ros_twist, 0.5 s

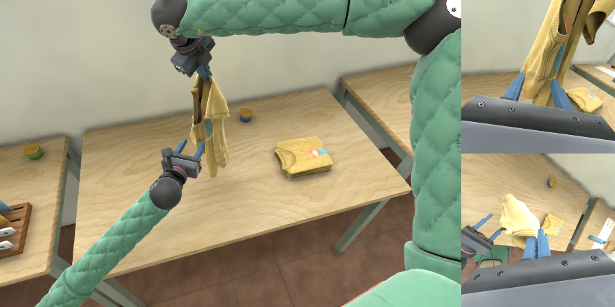R 783 -1 1292, 25 -34 -91, 53 -74 42, 3. L 738 69 1071, 85 -52 -10, -52 -85 0, 52. Base. Camera 139 112 1725, 62 -18 -77, -28 -96 0

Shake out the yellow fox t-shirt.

right_twist: {linear: {x: 0.000, y: 0.000, z: 0.000}, angular: {x: 0.00, y: 0.00, z: 0.00}}
right_gripper: {position: 0.000}
left_twist: {linear: {x: 0.000, y: 0.000, z: 0.000}, angular: {x: 0.00, y: 0.00, z: 0.00}}
left_gripper: {position: 0.052}
cmd_vel: {linear: {x: 0.000, y: 0.000}, angular: {z: 0.000}}
